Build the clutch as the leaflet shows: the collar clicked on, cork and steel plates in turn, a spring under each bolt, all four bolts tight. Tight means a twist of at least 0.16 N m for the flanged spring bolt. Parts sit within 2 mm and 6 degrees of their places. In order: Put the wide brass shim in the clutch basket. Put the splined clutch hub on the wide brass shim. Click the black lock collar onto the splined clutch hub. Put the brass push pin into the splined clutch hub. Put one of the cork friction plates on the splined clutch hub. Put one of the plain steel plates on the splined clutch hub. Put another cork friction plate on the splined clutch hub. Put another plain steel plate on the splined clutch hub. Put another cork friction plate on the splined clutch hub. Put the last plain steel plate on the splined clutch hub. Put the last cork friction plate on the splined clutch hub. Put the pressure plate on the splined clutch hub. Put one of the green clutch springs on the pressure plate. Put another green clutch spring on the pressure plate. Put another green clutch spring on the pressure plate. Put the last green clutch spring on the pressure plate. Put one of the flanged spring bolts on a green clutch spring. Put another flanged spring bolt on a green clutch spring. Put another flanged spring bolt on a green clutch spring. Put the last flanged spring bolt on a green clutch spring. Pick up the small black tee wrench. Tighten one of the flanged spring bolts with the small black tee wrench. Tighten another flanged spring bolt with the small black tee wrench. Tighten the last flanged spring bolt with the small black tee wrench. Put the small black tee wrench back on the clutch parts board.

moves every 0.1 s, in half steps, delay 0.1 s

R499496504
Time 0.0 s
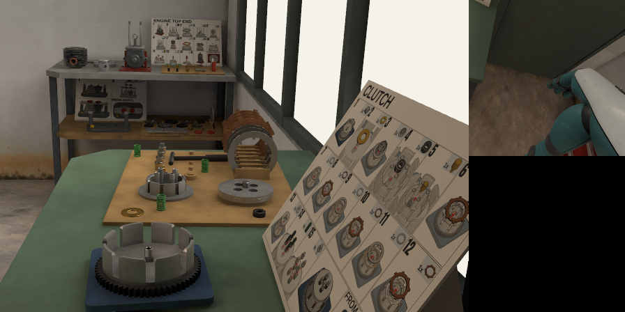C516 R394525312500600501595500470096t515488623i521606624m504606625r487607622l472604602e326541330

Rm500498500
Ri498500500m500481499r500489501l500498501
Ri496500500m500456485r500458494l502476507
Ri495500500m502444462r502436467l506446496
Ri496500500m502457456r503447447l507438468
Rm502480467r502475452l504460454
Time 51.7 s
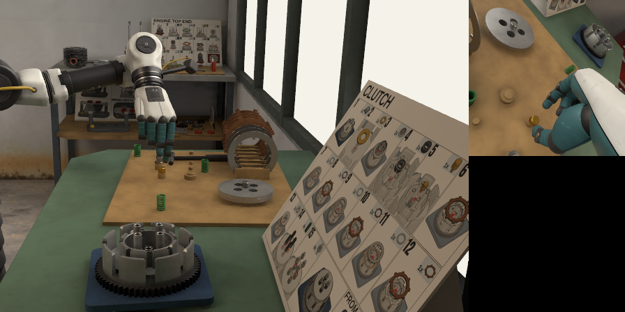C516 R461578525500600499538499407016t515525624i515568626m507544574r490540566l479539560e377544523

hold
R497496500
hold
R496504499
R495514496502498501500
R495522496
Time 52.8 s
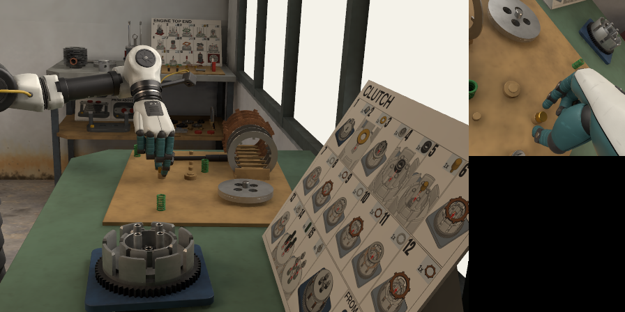C516 R461584524500600500538500408016t515525624i515568626m507544574r490540566l479539560e376544521

Rt500505500i500495500
hold
Ri500495500
Rt500504500i500494500
Ri500495500
Rt499503500i500494500
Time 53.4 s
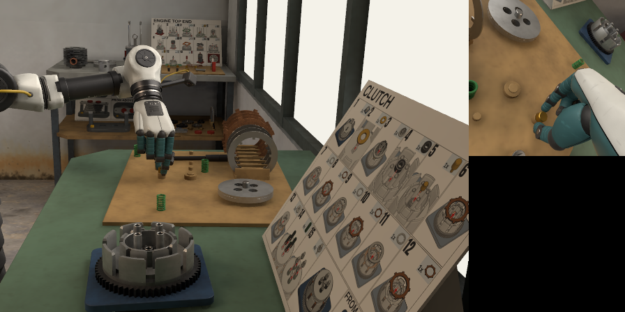C516 R461584524500600500538500408006t516531624i516561626m507544574r490540566l479539560e376544521

Rt500503500i501494500
Rt499501500i500499499
Rt500503499i501495498
Rt501508498i502491497m500500498r500500498l500500498
Rt502511496i502488496m500500497r500500497l501500497
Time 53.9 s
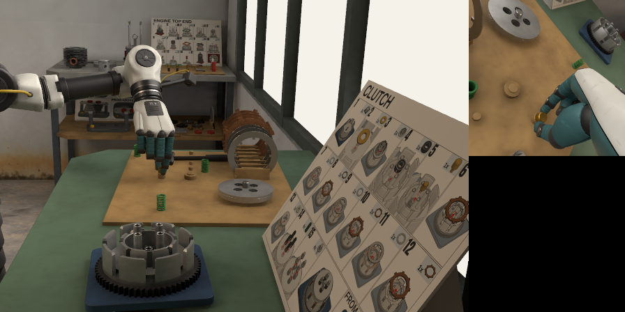C516 R461584524500600500538500408004t515532624i516558625m507544574r490540566l479539559e376544521

Rm500500497
Rt501511497i501488496m500500497r500500497l501501497
Rm500500497r500500497
Rm500500497l500500498
Rm500500497r500500497l500500498
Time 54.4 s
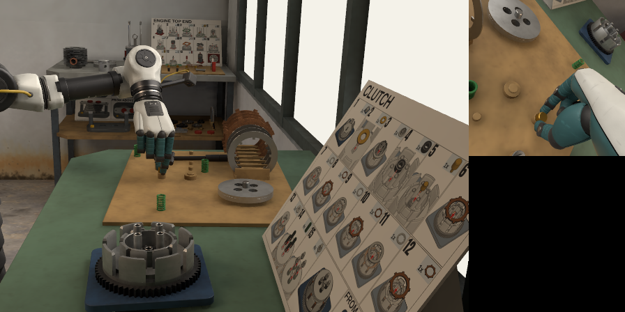C516 R461584524500600500538500408003t515533624i516557626m507544569r490540561l479540555e376544521

R499492502
R499482502t502511497m500500497r500501497l500501498
R497472500
R497468500
R499468494m500501497r500501498l500501498
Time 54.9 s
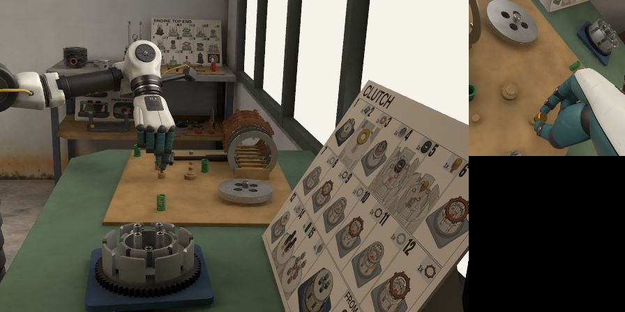C516 R461580524500600500538500408003t515533624i516557626m507544565r490541558l478541553e376544522

R502466481501502498500
R506466454
R510472423501504496500i502489496r500502499
R514476396501504496500
R519474377502504494500
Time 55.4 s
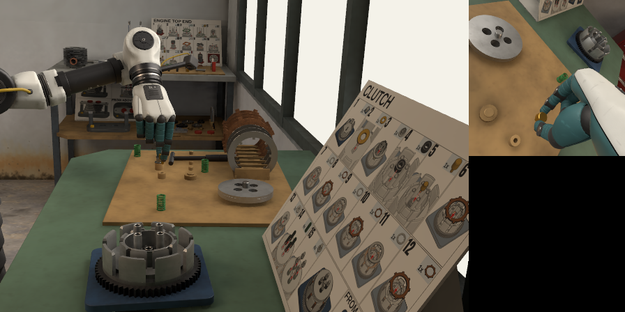C516 R463573509502600501536501407004t515533624i516557625m507545563r490543556l478542551e379545509

R519472370501504496500
R519470370500506497500
R518466368498506499500
R518464368498506499500
R514466370499508502500
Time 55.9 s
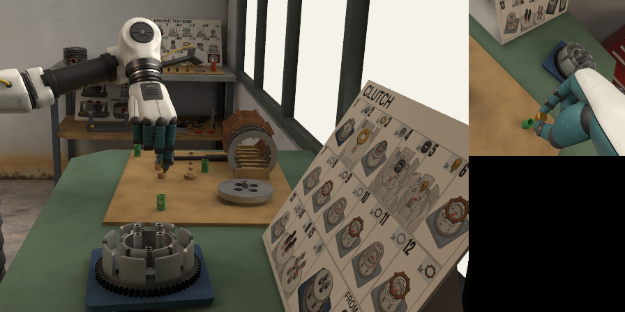C516 R469566475505600502532500405004t515532624i516557625m507545563r490543556l478542551e383537473

R511466368498510503500
R508470368498510506500
R505476366498512506500
R501484370498512506500
R500488375499512504500
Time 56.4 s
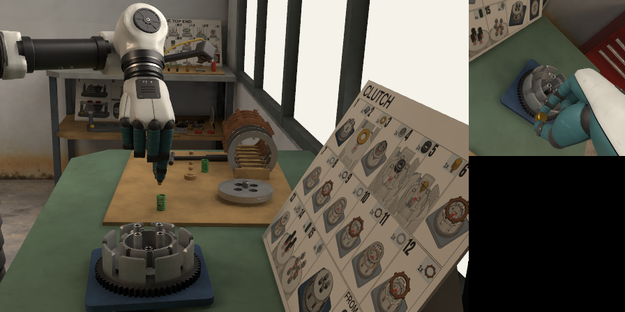C516 R470561440500600500522500403004t515532624i516557625m507545563r490543556l478542551e385511443

R500494390502512501500
R500500410501510498500
R499512440500506497500
R497522472
R498522493
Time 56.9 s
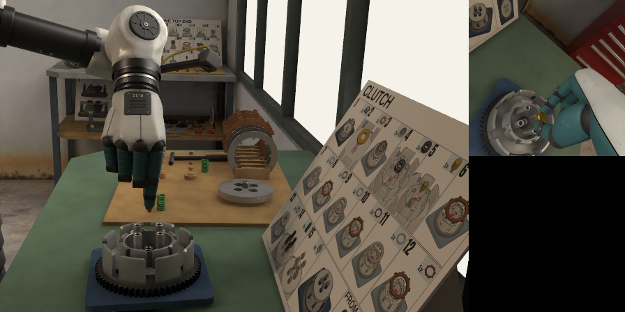C516 R470564420500600501516501401004t515532624i516557625m507545563r490543556l478542551e385499437

hold
R498500503
hold
hold
hold
R499500502
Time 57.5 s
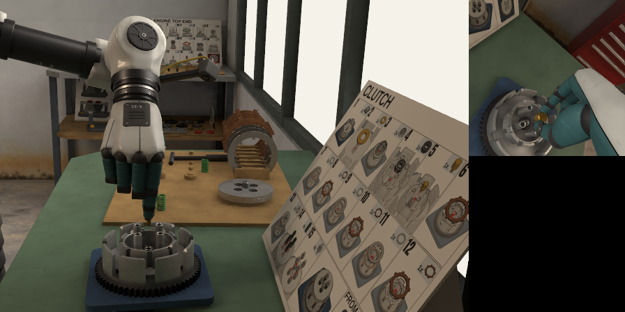C516 R470566420500600501516500401004t515532624i516557625m507545563r490543556l478542551e385502438

R497504500501496498500
R497508500502496497500
R497508500
R497508500
R499508502
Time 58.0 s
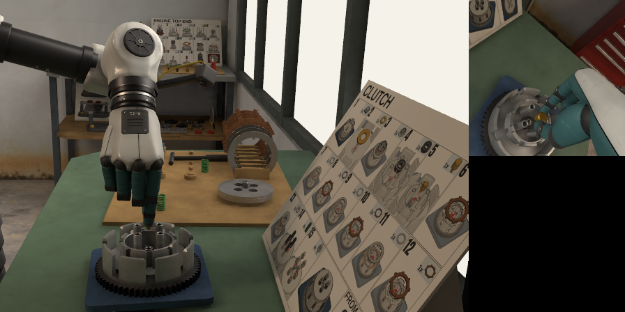C516 R470568420502600502518501402004t515532624i516557625m507545563r490543556l478542551e384503438

R499508502
R498508503t503512497
R499506502
R498508503
R499508502
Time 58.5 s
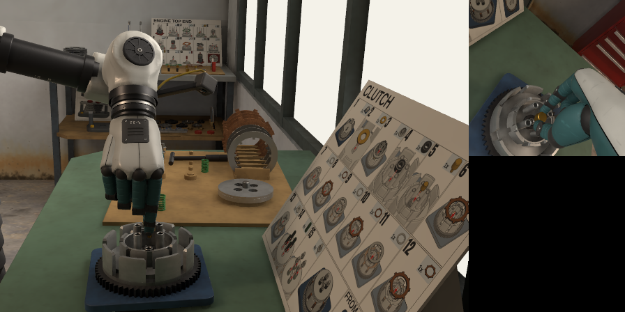C516 R470571420501600502518501402004t517533624i516557625m507545563r490543556l478542551e384507440

R499508502
R499508502
R498506503
R499504502
R497504500
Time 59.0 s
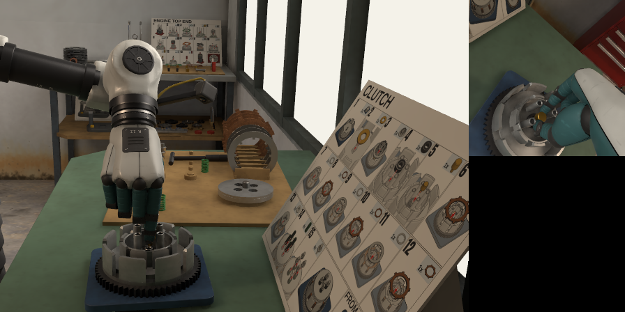C516 R471574420502600502518501402004t517533624i516557626m507545563r490543556l478542551e384510442

R497506500
R496506502
R499496502t500511496
R499494502
hold
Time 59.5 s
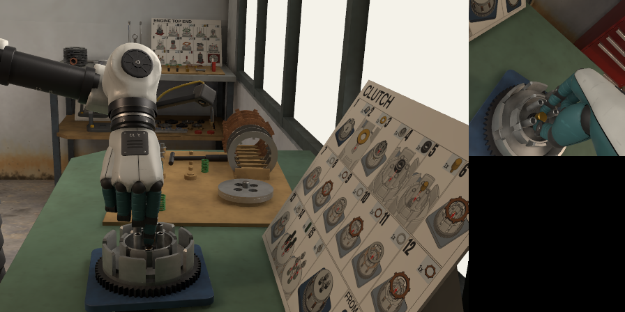C516 R470575419502600502518501402004t516532624i516557625m507545563r490543556l478542551e384511443

hold
hold
hold
R498490503
R498486503
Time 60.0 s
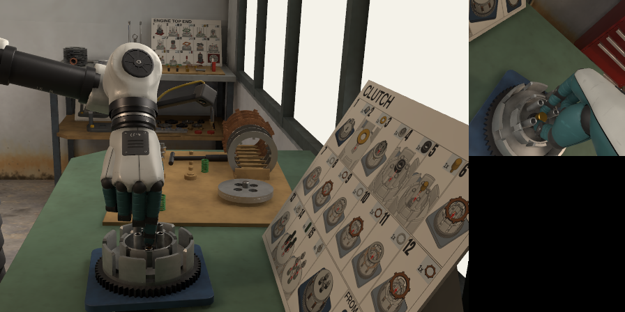C516 R470574420502600502518501402004t516532624i516557625m507545563r490543556l478542551e384511442

R499488502500498500500
R499492502
hold
hold
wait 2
R497498500500500497500
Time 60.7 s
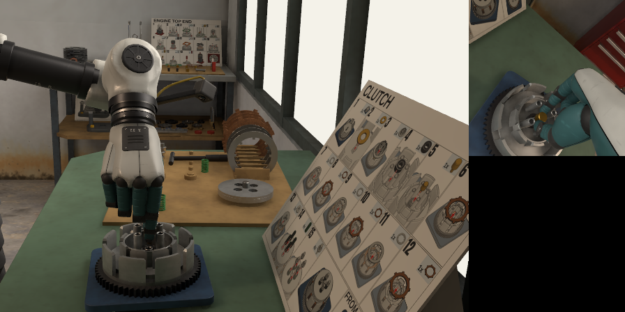C516 R471573420502600502518501402004t516533624i516557625m507545563r490543556l478542551e384509441

R497500500
R496502502500500497500
R498504503
R499504502
R499504502
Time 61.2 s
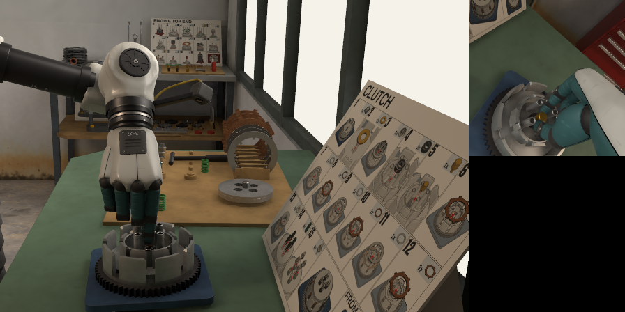C516 R470575419503600502518501402004t516533624i516557625m507545563r490543556l478542551e383510441

R499504502
R498504503
R498504503
R499502502
hold
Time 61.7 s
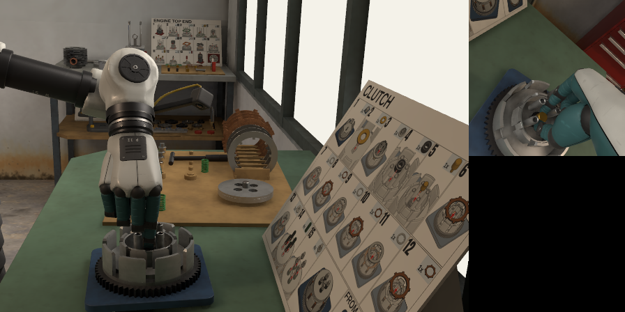C516 R470577420503600502518501402004t516533624i516557625m507545563r490543556l478542551e383512442

hold
hold
Rt501506499i501495499
R498494503t500499500i500499500
Rt500498500i500502500
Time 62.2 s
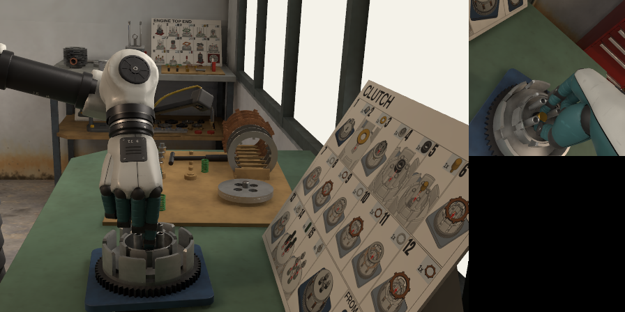C516 R470577420503600502518501402005t516532624i516558626m507545563r490543556l478542551e383512442

Rt500496500i499504500
Rt500496500
R499494502t500497500
R499484502t499500500i500504499m500499505r500498504l500499504
R499472502m500499504l500499503
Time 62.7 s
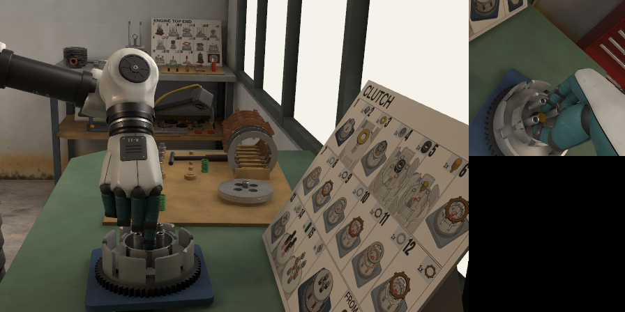C516 R470576420503600502518501402011t516527624i515562626m507545564r490543556l478541551e383511442

R499464502m500499508r500498507l501498506
R499462502m499500504l500500503
R497462500m499501504l500500503
R497464500m500500502r500500502l500500502
R498474503m500500502r500500502
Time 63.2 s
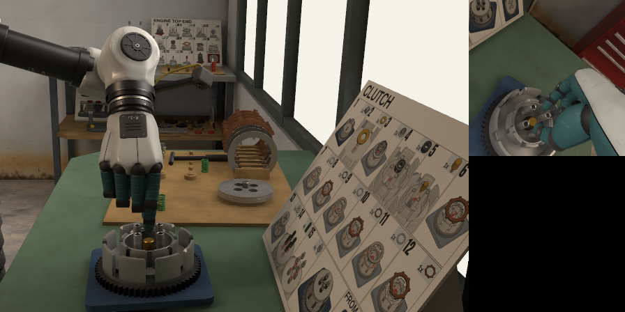C516 R470567419504600501518501402011t515529624i516565625m506544571r490541563l478540557e384500436

Rm500500502
Rm500500502r500500502l501500501
Rm500500502r500499501
hold
Rt500498501i499502501m500500502
Rt500490502i500512503m499501512
Rt500476502i503525502m498510532l500499501
